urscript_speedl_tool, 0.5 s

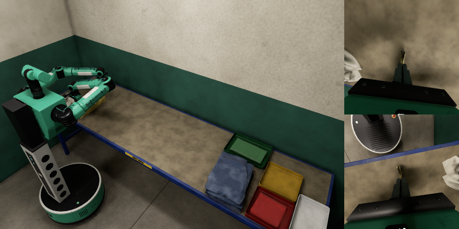R -870 1298 1752, -12 99 7, -82 -13 56, 3. L -698 1297 2003, -11 99 8, 81 14 -56, 3. Base. Camera 1470, 0 63 78, 100 0 0

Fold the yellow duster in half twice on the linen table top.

speedl(in_tool([0.035, 0.082, 0.005, -0.06, -0.01, 0.00]), a=5) # right
rq_move(246) # right
speedl(in_tool([-0.034, -0.081, 0.002, 0.07, -0.01, 0.00]), a=5) # left
rq_move(253) # left
set_base([0.000, 0.000, 0.000])
